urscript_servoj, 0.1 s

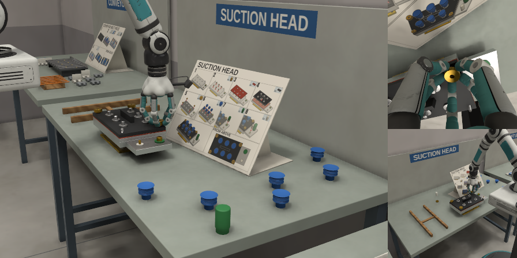R joints 6 40 113 1 26 163, 539 -53 100, 2 0 -100, -98 -17 -2, 28, tips 0 -22 147, 20 -6 147, 12 17 147, -13 17 147, -21 -7 147. Torso joints 783. Base. Camera -116 -1279 526, 51 80 -31, 84 -54 0
servoj([0.1132, 0.7006, 1.9703, 0.0119, 0.4490, 2.8427])
rq_move(211)
set_thumb([0.000, -0.022, 0.147])
set_index([0.020, -0.006, 0.147])
set_middle([0.012, 0.017, 0.147])
set_ring([-0.013, 0.017, 0.147])
set_little([-0.021, -0.007, 0.147])
set_torso([0.783])
set_base([0.000, 0.000, 0.0000])

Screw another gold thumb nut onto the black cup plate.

servoj([0.1156, 0.7011, 1.9727, 0.0202, 0.4415, 2.4838])
rq_move(208)
set_thumb([0.000, -0.023, 0.147])
set_index([0.021, -0.007, 0.147])
set_middle([0.013, 0.018, 0.147])
set_ring([-0.013, 0.018, 0.147])
